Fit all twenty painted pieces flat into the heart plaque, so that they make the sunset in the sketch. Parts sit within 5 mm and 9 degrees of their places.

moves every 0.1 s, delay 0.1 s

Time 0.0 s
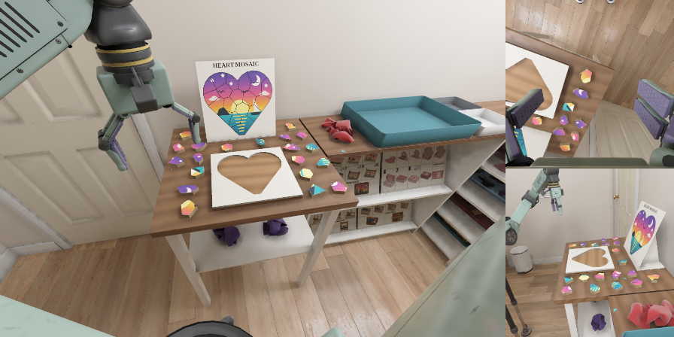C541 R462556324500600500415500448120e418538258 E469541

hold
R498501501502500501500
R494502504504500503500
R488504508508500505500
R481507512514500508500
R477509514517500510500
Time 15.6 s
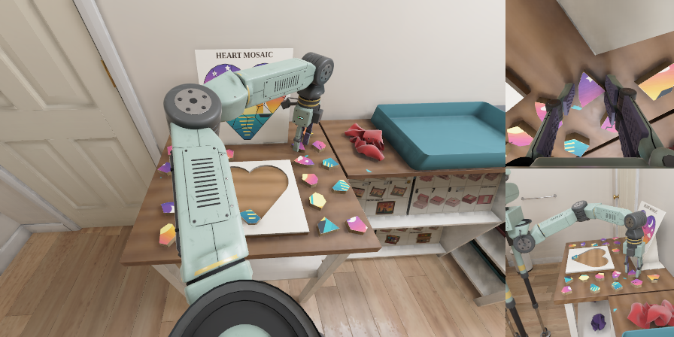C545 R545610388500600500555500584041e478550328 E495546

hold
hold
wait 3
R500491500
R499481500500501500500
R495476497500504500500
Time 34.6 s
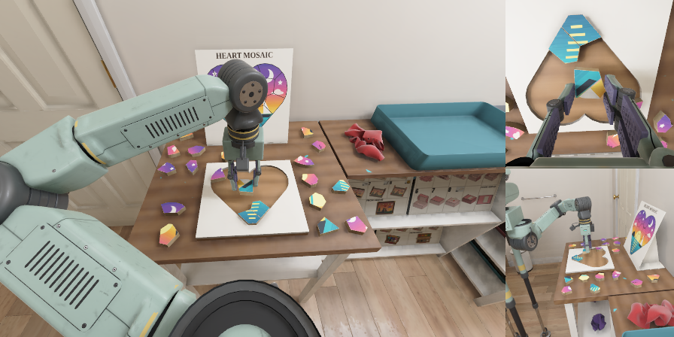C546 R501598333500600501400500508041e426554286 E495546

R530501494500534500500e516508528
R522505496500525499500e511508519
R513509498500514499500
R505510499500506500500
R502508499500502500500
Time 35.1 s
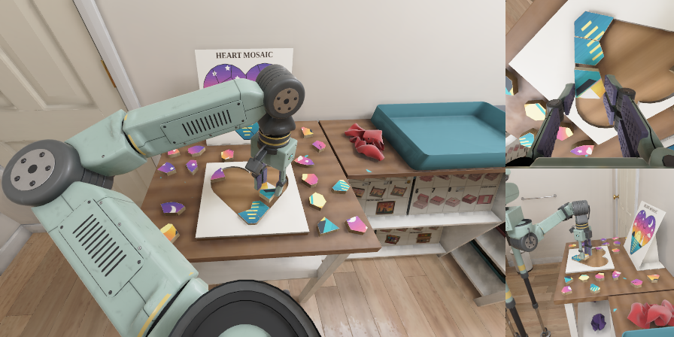C545 R516600330500600500419500559041e433558299 E495546

R500505500
hold
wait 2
R500500500
R499502500
R499504500
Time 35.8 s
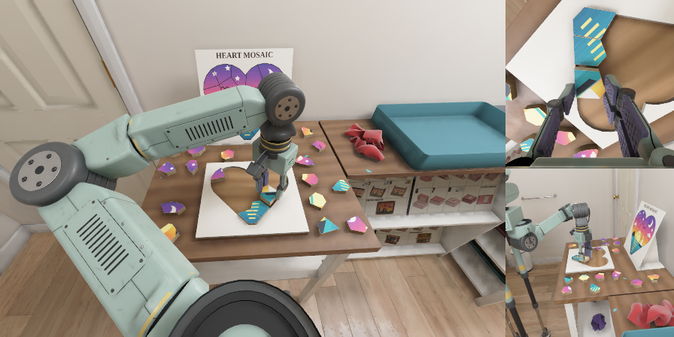C545 R516602330500600500420500560041e433560299 E495546

R499506500
R500508500
R500509500
R500507498
R500503497
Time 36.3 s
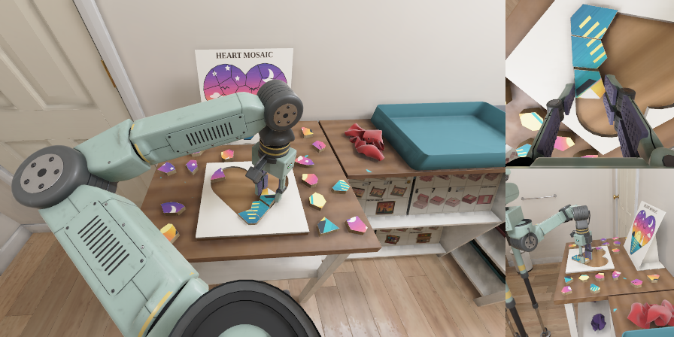C545 R516606330500600500420500560041e432561299 E495546

R500501498
R500501500
R500501500
hold
hold
R500501500500500500514
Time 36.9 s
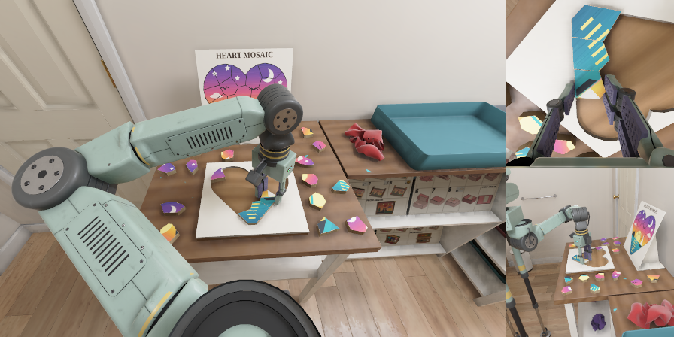C545 R516607330500600500420500560041e432562299 E495546

R500501500500500500505
R500500500
hold
R500495500
R500488500
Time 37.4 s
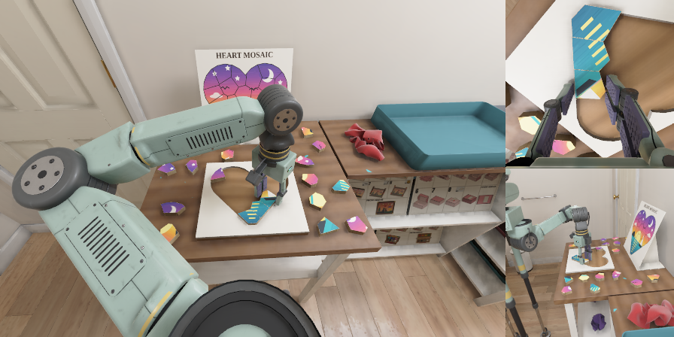C545 R516607329500600500420500560046e432562299 E495546

R504485501
R510486502500501500500
R521490505500502500500
R535496507500502500500
R548500509500503500500
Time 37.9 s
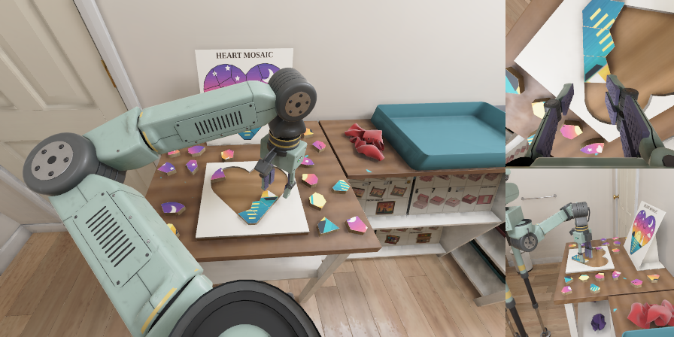C545 R522600331500600500421500562046e436558303 E495546

R557500511500504500500
R561500512500504500500
R561500512500503500500
R558502512501503499500
R553504511501504499500
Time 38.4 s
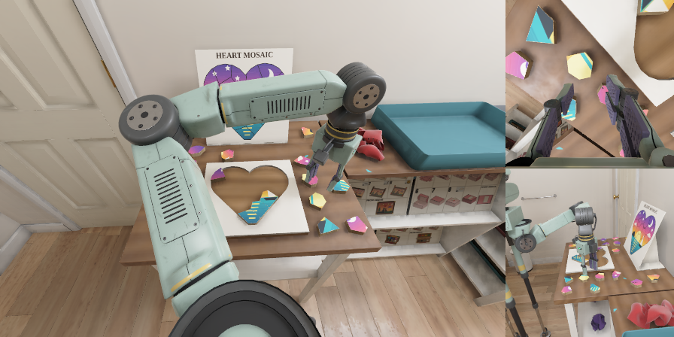C545 R554600337499600499425500567046e463553323 E495546

R541508508e537498513
R526512505501501499500e522502508
R514511504501501499500e511505505
R504506502
hold
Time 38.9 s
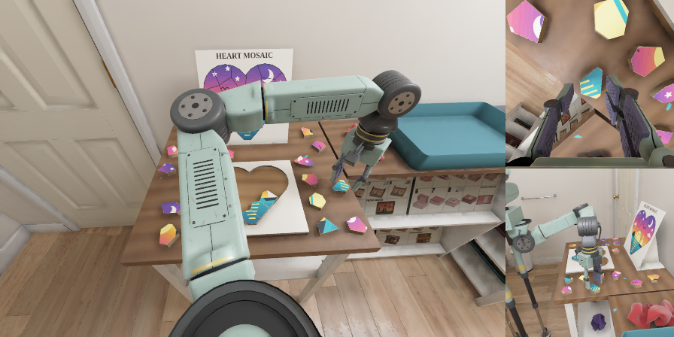C545 R570605341500600500428500569046e481553330 E495546

hold
R500500500
R500503500
R499508500500502500500
R498510500
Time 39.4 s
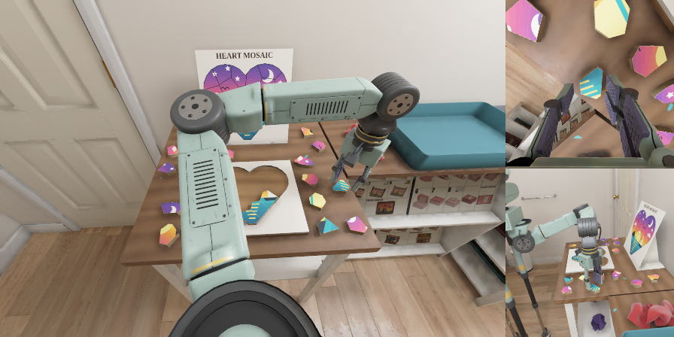C545 R570606341500600500428500570046e480553330 E495546

R499510500
R500507500
hold
R500501500
R500500500500500500485
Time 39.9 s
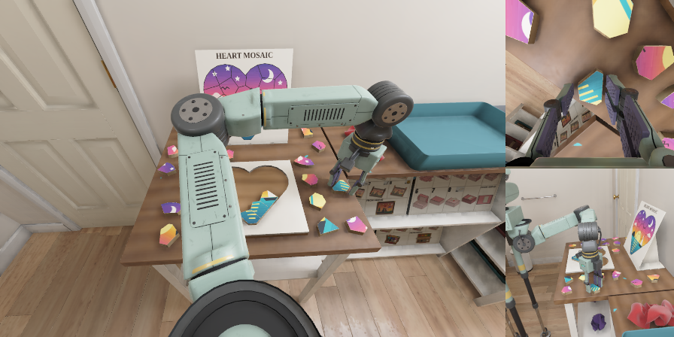C545 R569610341500600500429500571046e480556331 E495546

hold
R500500500
hold
hold
hold
R500501500500500500496
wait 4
R500491500
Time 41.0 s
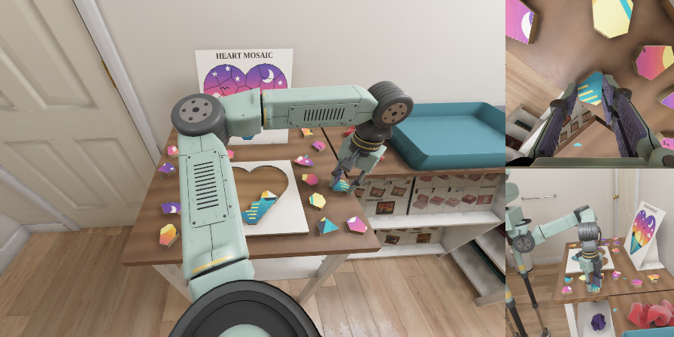C545 R569610341500600500429500571035e480556331 E495546

R499481500
R493477499500499500500
R485478496500497500500
R470482493500494500500
R456487489499492500500
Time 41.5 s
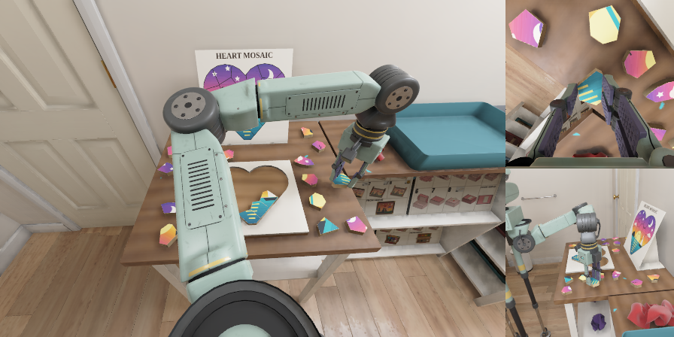C545 R566601340500600501428500569035e477552329 E495546

R445493487499490500500
R438498485499488500500
R436500484499488501500
R434500483499488501500e444505456
R434500484499488501500
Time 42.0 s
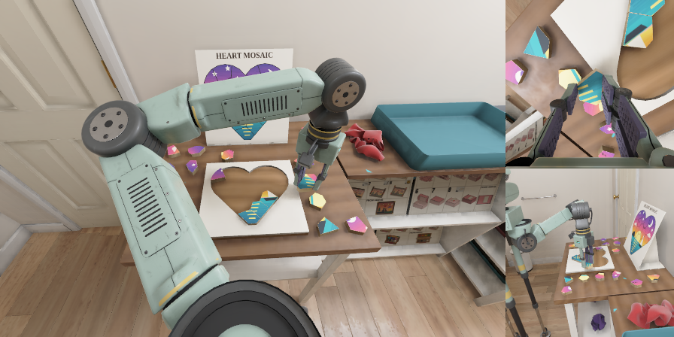C545 R537597333501600501416500554035e449552314 E495546

R436500484499488501500e451508446
R443501486499489501500e460495441
R450501487499490501500e469495445
R464504491500493501500e480503462
R479509495500496500500
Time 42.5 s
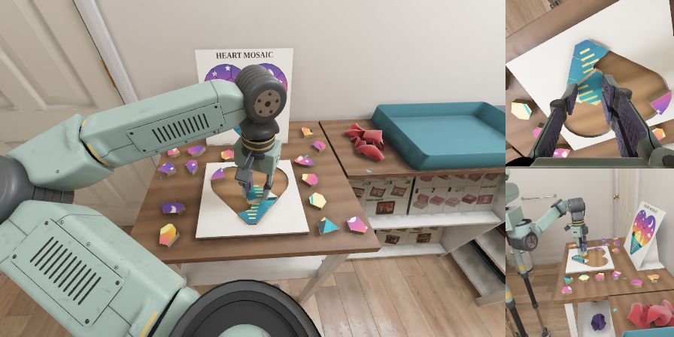C545 R505597324500600500406500535035e425553284 E495546

R490511498
R497508499
R500504500
hold
hold
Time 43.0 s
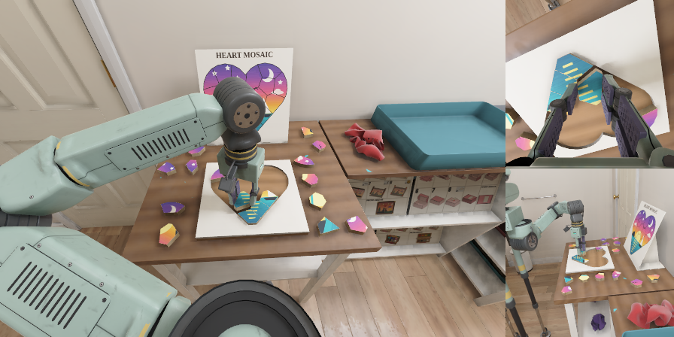C545 R499601323500600500405500532035e422557278 E495546

hold
R500501500
R500502500
R500504500
R500505500
R500506500
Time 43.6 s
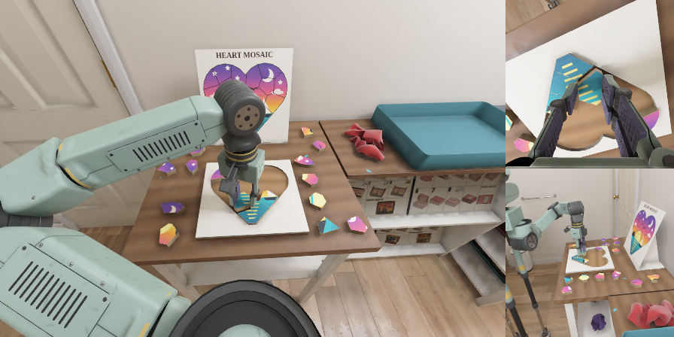C545 R499603323500600500405500532035e422557278 E495546

R501506500
R501505498
R501503497
R500501498
R500501499
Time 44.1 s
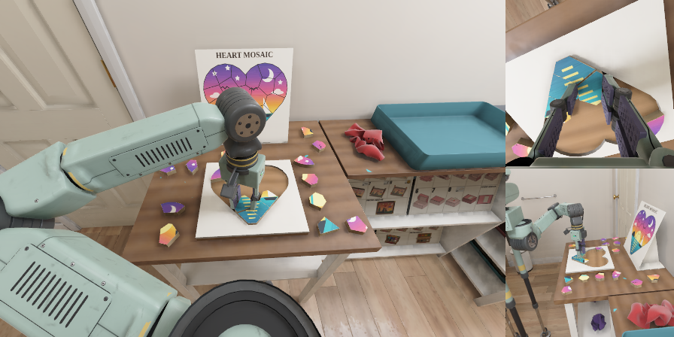C545 R499605322500600501405500532035e421558278 E495546

hold
hold
R500500500500500500515
R500500500500500500505
hold
hold
